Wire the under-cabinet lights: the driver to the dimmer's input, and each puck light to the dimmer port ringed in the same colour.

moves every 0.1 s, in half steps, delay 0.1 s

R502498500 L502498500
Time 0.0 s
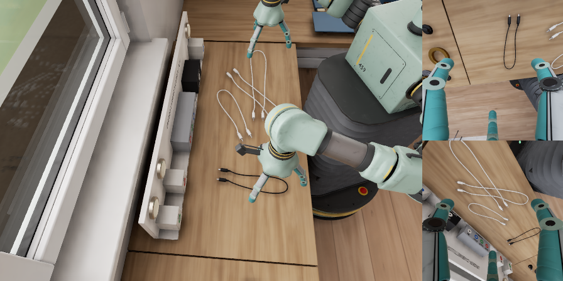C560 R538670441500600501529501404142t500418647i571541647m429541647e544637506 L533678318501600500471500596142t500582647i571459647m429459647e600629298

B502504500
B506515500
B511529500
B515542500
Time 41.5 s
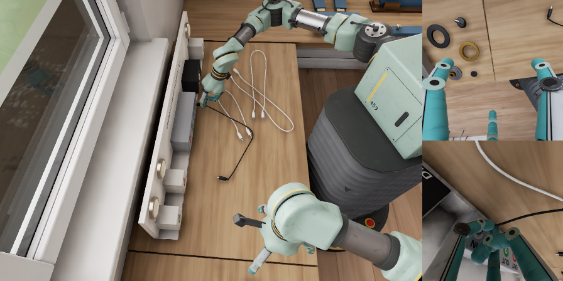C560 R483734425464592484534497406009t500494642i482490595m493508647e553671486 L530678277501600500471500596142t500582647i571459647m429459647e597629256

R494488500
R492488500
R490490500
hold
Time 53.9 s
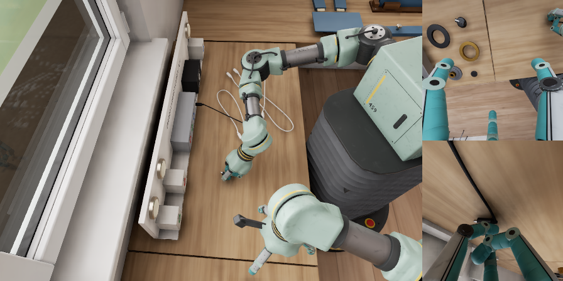C560 R505744346463592485531497405005t500503636i482490595m492497648e531683425 L530678276501600500471500596142t500582647i571459647m429459647e597629256

Rt500487504
Rt500491504
Rt500496504
R500494502t500500504
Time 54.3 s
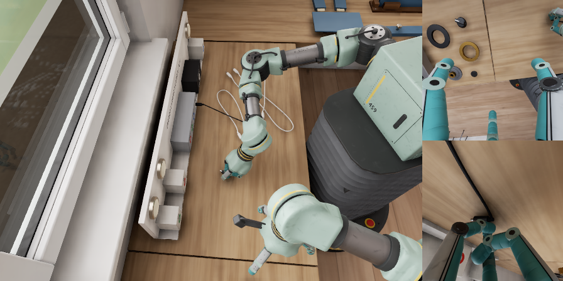C560 R504744346463592485531497405007t500497635i482490595m491493647e531683425 L530678276501600500471500596142t500582647i571459647m429459647e597629256

R500484502t500503504
R500472502t500503504
R502460504t500500503
R502440508t500497503
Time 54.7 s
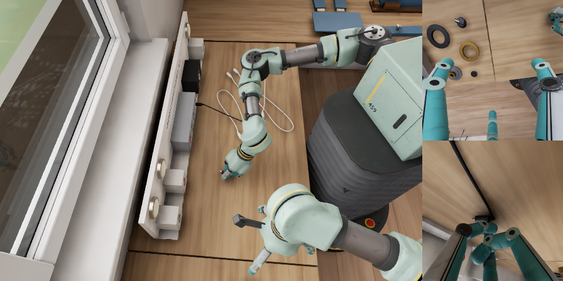C560 R504742346463592485531498405006t500502638i482490595m491497648e531681426 L530678276501600500471500596142t500582647i571459647m429459647e597629256

R502420516
R502400528t500496502
R504388540502498500500
R508386556504498498500
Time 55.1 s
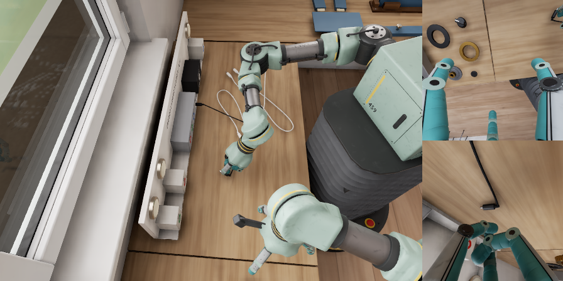C560 R504732348463592485531497405005t500502638i482490595m490497648e530675428 L530678276501600500471500596142t500582647i571459647m429459647e597629256

R508388570504498496500t500497502
R509398584504498496500
R509408594504496496500
R509422606504496496500
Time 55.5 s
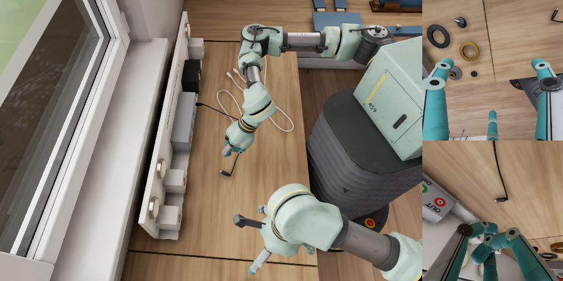C560 R505715358464592486532499405005t500501638i482490595m490496648e530663437 L530678276501600500471500596142t500582647i571459647m429459647e597629256

R509434614506496496500e527452598
R509444618
R509452620506498498500
R507460624506498496500
